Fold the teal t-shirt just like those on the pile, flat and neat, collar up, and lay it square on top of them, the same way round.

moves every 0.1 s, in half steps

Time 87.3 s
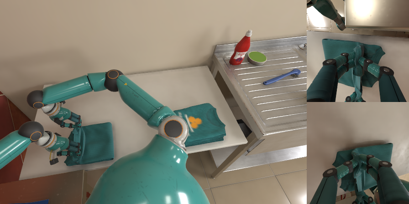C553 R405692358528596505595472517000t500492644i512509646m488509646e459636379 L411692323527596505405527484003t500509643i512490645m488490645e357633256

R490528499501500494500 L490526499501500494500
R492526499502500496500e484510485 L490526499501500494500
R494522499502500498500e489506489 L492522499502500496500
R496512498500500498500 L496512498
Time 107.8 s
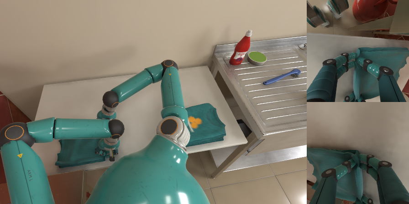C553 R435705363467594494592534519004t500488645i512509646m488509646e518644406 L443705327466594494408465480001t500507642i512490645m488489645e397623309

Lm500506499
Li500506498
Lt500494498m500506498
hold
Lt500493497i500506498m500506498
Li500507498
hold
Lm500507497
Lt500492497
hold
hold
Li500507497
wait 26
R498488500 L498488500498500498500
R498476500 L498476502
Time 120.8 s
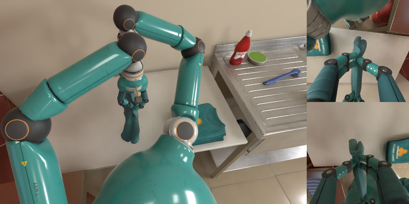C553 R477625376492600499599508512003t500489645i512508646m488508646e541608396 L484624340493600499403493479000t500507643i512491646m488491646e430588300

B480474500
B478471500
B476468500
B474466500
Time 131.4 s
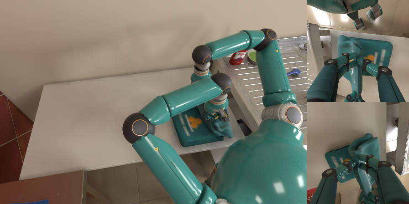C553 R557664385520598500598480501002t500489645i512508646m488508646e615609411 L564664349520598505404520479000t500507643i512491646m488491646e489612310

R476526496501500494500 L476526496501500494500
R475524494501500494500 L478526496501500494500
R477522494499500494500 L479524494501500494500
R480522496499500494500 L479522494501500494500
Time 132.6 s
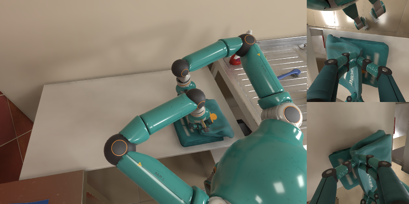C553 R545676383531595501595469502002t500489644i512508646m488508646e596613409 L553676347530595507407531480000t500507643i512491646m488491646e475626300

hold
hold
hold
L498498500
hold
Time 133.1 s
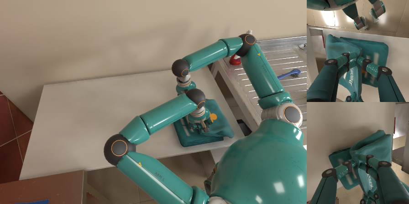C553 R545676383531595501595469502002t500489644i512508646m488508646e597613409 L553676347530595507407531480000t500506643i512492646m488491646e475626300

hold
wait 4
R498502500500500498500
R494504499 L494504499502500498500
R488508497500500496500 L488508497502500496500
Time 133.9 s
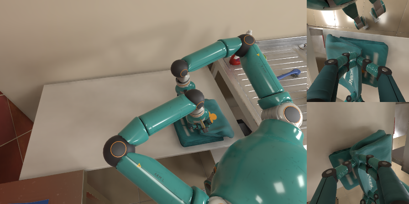C553 R545677382532595501595468502002t500489644i512508646m488508646e596613409 L552677347531595507407532480000t500506643i512492646m488491646e474626299

R484510498500500496500 L483510496502500496500
R482512498500500496500 L481510496502500496500
R482512498500500496500 L481512496501500494500
R481514496501500494500 L481514494499500494500
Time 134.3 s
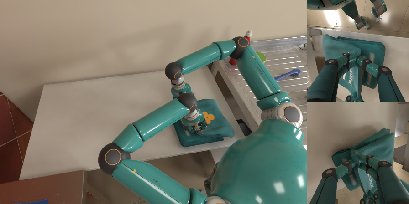C553 R540680382536593501593464502002t500489644i512508646m488508646e588616407 L548679346535593508409536480000t500506643i512492646m488491646e470631293

R481516494501500494500 L477516494499500494500
R479518494499502494500 L477516494501500494500
R478518496499502494500 L477518494501500494500
R475518494499500494500 L478520496501500494500
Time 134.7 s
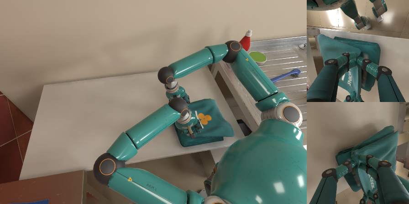C553 R536683381540592500592460501002t500489644i512508646m488508646e583618405 L543683345539592509411540481000t500506643i512492646m488491646e467634289

R475520494501500492500e466510481 L476520496501500494500m500508497
R477520494501500492500e466508479 L476518496501500494500
R479518494499500494500 L477518494503500492500
R481518496499500494500 L479518494
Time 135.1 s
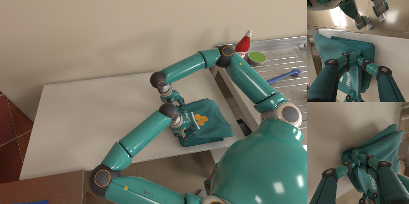C553 R531688379546589500589454501002t500489644i512509646m488508646e574622400 L538688344545589510413546481000t500506643i512492646m488491646e463641281

R481518496501500494500 L481518496501500494500
R481518496501500494500 L483516496501500494500e491508475
R482516498500500496500 L483516494501500494500
R484514498500500496500 L483514496
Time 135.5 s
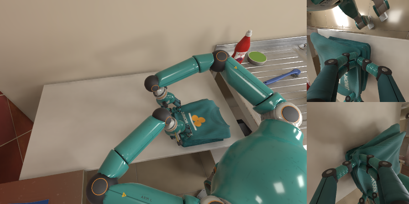C553 R528690379549587500587451501003t500489644i512510646m488509646e570625398 L535690343548587511415550482000t500506643i512492646m488491646e462642277

R484516498500500496500 L486514497500500496500
R486518499500500496500 L486514499500500496500
R490516499
L494508501500500500500
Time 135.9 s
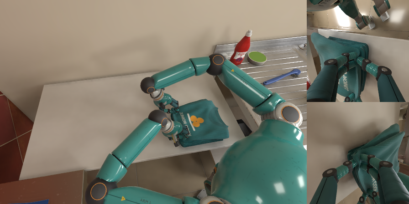C553 R526691378552585501585448501003t500491644i512512646m488510646e566627395 L533692342551585512416552482000t500506643i512491646m488490646e461644274

L496508500
hold
hold
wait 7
R500512502500498500500 L498504502498498500500
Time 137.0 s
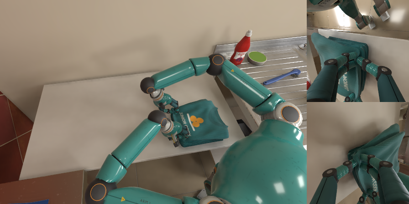C553 R525691378552585501585448501003t500491644i512511646m488510646e566627395 L533692342551585512417552483000t500506643i512491646m488490646e461644274

R498510502500498498500 L498502504498498498500
R498508502500500498500t500505498i500492498m500493498 L496500504498500496500t500496498i500505498m500506498
R498506502500500498500t500498500i500499499m500500499 L494498503500500496500t500504501i500499500m500500499
R498504500500500498500t500489501i500508500m500509500 L494498503t500515502i500490500m500490500
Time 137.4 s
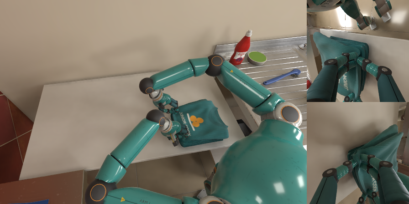C553 R525691378554584501584446502004t500490644i512512646m488511646e565627394 L532691343553584511418554482000t500507643i512491646m488490646e461645273

R496502498t500493501i500504500m500505500 L496496500t500510502i500494501m500495501
R492500499500500502500t500485501i500512500m500513500 L492494499498500502500t500514501i500487501m500488501
R486496497501500506500t500494501i500508501m500508501 L487494495498500504500t500505501i500495501m500495501
R480496496499500508500t500492500i500513500m500513500 L479494494499500508500t500509500i500491500m500491500
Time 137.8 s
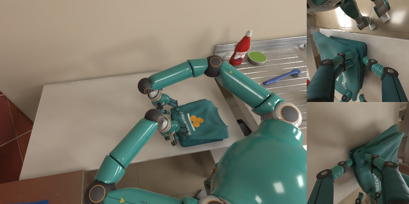C553 R523691378553585501585447502028t500477645i512522646m488522646e564628393 L530690342552585511417553481025t500521645i512480647m488480647e461644273

R473496495499500510500i500506500m500505500 L473494495499500510500t500503500i500496500m500496500
R469492493499500514500t500496500i500503500m500503500 L469492495497500512500t500506500i500494500m500494500
R469486491500500518500 L467486493496500517500
R469478491500500522500i500499500e512474501 L469476495494500523500
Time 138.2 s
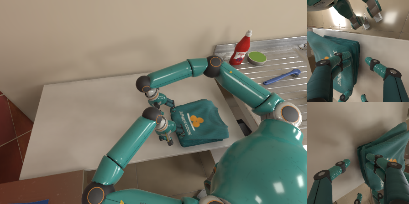C553 R516689376544590500590456502038t500473645i512528647m488527646e563626391 L524688341543590509412544480036t500527646i512474647m488474647e461640271

R471468493501500526500e517466504 L474466497495500527500t500501500
R478452496499500530500e530460515 L480454496495500529500
R484442498499500532500 L485442495493500531500
R492436499499500532500 L494438499493500531500
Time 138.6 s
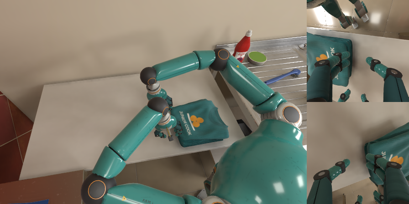C553 R511679375523597501597477502038t500472645i512527647m488528647e569618394 L518678340523597505405523479038t500528646i512473647m488473647e463630276

R498440500499500530500 L498442500493500531500e526442538
R500446502499500528500 L500448502493500529500e528444535
R502458500498500524500 L502458502494500525500e527452531
R502478500499500514500 L502478500495500515500e516474519
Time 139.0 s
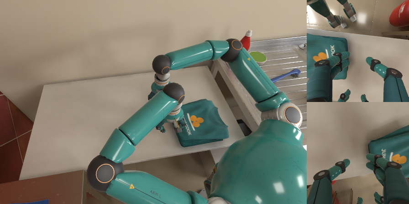C553 R510667375502600500600498502038t500472645i512527647m488528647e580611399 L518666340502600500402502478038t500528646i512473647m488473647e469618283

Le505494508
L498502500500500500500
hold
hold
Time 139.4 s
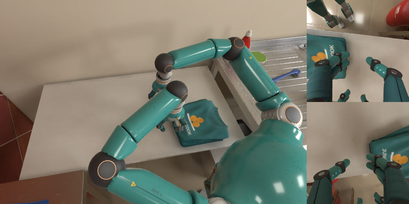C553 R510667375500600500600500502038t500472645i512527647m488528647e581611400 L517666340499600500402499478038t500528646i512473647m488473647e469617284

hold
R500500500
L502502500
hold
L500500500
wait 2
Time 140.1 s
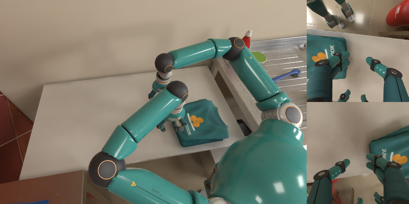C553 R510667375500600500600500502038t500472645i512527647m488528647e581611400 L518666340499600500402499478038t500528646i512473647m488473647e469617284

R510500515500508500500t500497500i500503500m500502500
R517500530500518500500t500495500i500504500m500504500
R521502534500520500500t500494500i500505500m500505500
R521502534500520500500t500496500
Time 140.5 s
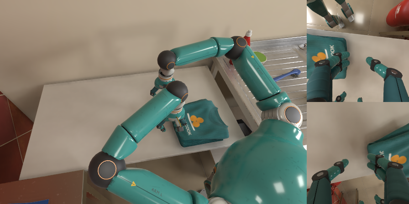C553 R513667380500600500600500492046t500468646i512531647m488531647e585611402 L518666340500600500402500478038t500528646i512473647m488473647e469617284

R522500536500522500500t500494500i500506500m500506500e529494513
R524500538500522500500t500496500i500504500m500504500e529492511
R528502539500524500500t500493500i500507500m500507500
R530504543500526500500t500497500i500504500m500504500
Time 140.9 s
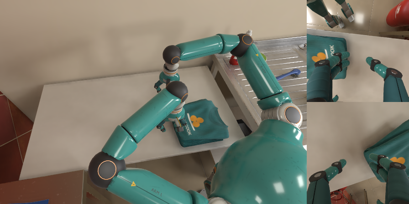C553 R519667389499600500597501475057t500462645i512536647m488536647e592611406 L518666340500600500402500478038t500528646i512473647m488473647e469617284

R531506545500526500500t500492500i500509500m500509500
R532506543500528498500t500497500i500504500m500504500
R537504545500530498500t500490500i500510500m500510500
R541504548502532500500t500496500i500504500m500504500e543496512
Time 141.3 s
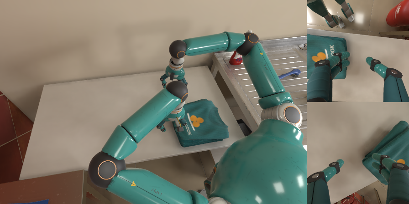C553 R526668398500600500589500454071t500456646i512544647m488543647e600612410 L518666340500600500402500478038t500528646i512473647m488473647e469617284

R545506550502532500500t500489500i500510500m500511500e549496511
R549508549500532500500t500496500i500504500m500504500e552504513
R555512553500534500500t500490500i500510500m500510500e558508514
R562514554500534500500t500497500i500503500m500503500e563508512
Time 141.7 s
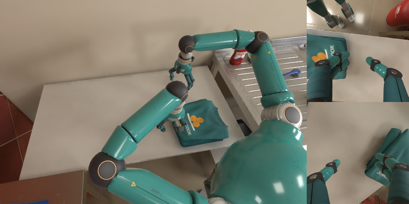C553 R537670410500600500574501433088t500447646i512552647m488552647e612612413 L518666340500600500402500478038t500528646i512473647m488473647e469617284

R565516552500532500500t500490500i500510500m500510500e563510510
R565518548500532498500t500498500i500502500m500502500e561514508
R563520546500532498500t500491500i500509500m500509500e557512504
R558524542500530500500t500498499i500502499m500502499e553514503
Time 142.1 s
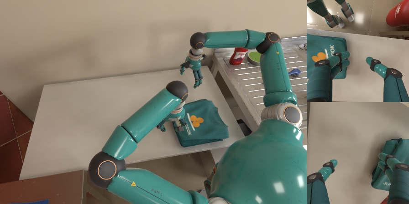C553 R551674421500600500555500417102t500440646i512559647m488559647e626615414 L518666340500600500402500478038t500528646i512473647m488473647e469617284

R548524535500528500500t500490499i500510499m500510499e544514502
R539526530500528500500t500497500i500503500m500503500e530512501
R528526521500526500500t500490500i500510500m500510500e524508500
R519524514500524500500t500499500i500501500m500501500
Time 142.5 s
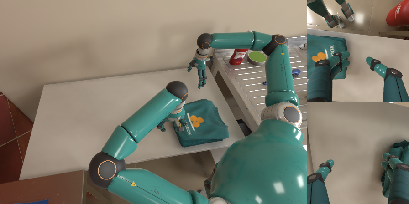C553 R560680428500600500536500407119t500431646i512567647m488568647e634617414 L518666340500600500402500478038t500528646i512473647m488473647e469617284

R511524507500518500500t500493500i500507500m500506500
R502528502500510500500t500496500m500504500
R500534498
R499540494
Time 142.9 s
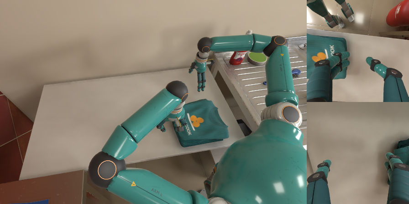C553 R562686428500600500528500404126t500425646i512574647m488574647e635619415 L518666340500600500402500478038t500528646i512473647m488473647e469617284

R501544492
R501542492
R499526494
R500508498
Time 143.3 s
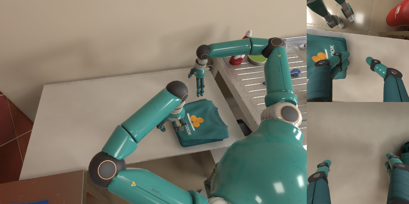C553 R562694427500600500528500404126t500425646i512574647m488574647e635622416 L518666340500600500402500478038t500528646i512473647m488473647e469617284

hold
hold
R489506493500502498500
R478514484
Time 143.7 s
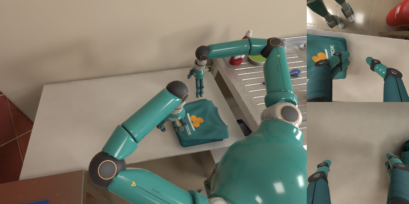C553 R560695426501600500527500404126t500425646i512574647m488574647e633622416 L518666340499600500402499478038t500528646i512473647m488473647e469617284

R486514479
R500508478e500494498
R506500481
R504496483
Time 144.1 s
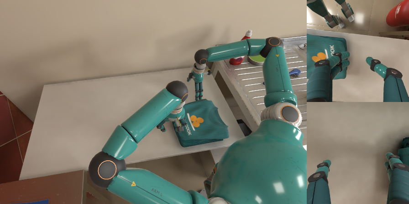C553 R560696421501600500527500404126t500425646i512574647m488574647e632621416 L518666340500600500402499478038t500528646i512473647m488473647e469617284

R505494485 L500500500
R505492485
R505490485
R505490485
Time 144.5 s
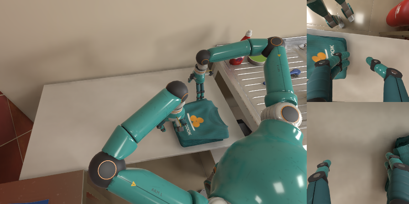C553 R561695418500600500527500404126t500425646i512574647m488574647e633621416 L518666340500600500402500478038t500528646i512473647m488473647e469617284

R505492485
R505494485
R505494485
R503496486
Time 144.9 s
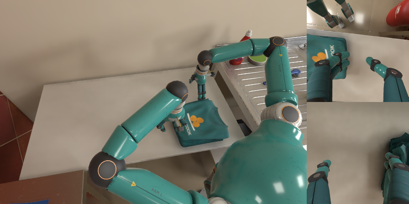C553 R562693415500600500527500404126t500425646i512574647m488574647e635620415 L518666340500600500402500478038t500528646i512473647m488473647e469617284

hold
R500500496
hold
hold
R500500500i500501499
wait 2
R503506494
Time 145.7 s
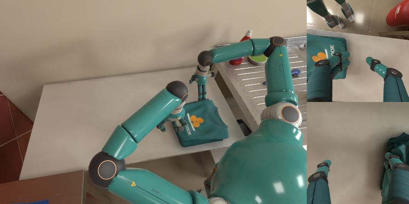C553 R562693414501600500527500404126t500425646i512573647m488574647e635620415 L518666340500600500402500478038t500528646i512473647m488473647e469617284

R505510487500500502500
R505510485
R505508487
R503506492
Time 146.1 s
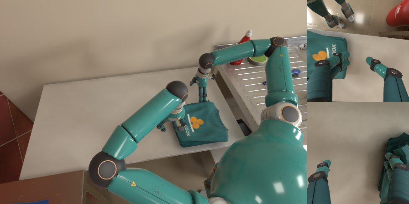C553 R563695411500600500527500404126t500425646i512574646m488573647e636621415 L518666340500600500402500478038t500528646i512473647m488473647e469617284

R501504494m500501499
R502504496m500502499
R500502500
R497500508
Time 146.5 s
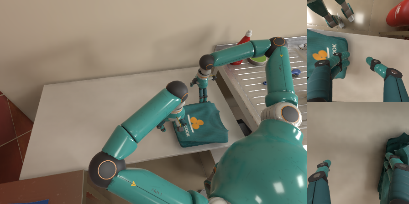C553 R563696411500600500527500404126t500425646i512574646m488573647e636621415 L518666340500600500402500478038t500528646i512473647m488473647e469617284

R496498519m500502499
R493496527m500501500
R491492531m500499500
R489488535
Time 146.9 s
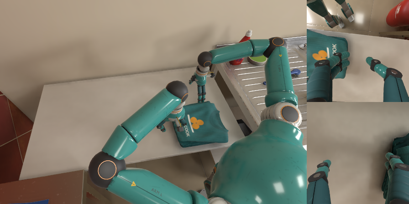C553 R562695416500600500527500404126t500425646i512574646m488575646e635621416 L518666340500600500402499478038t500528646i512473647m488473647e469617284

R488484539e488492499
R488474541
R490468537
R494480521
